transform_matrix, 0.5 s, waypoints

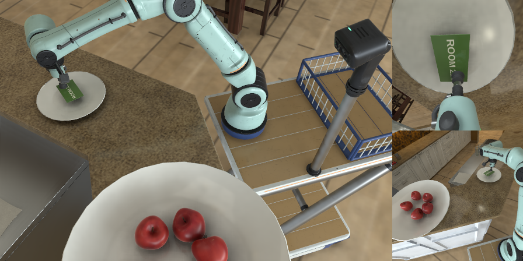R 853 -149 34, 0 0 -100, 85 52 0, 0. Camera 680 713 817, -17 -59 -79, -96 28 0
matrix: -0.519 0.855 -0.003 0.853 0.855 0.519 0.002 -0.149 0.003 -0.001 -1.000 0.034; gripper: 0.000

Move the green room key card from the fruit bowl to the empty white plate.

matrix: -0.519 0.855 -0.003 0.853 0.855 0.519 0.001 -0.149 0.003 -0.002 -1.000 0.015
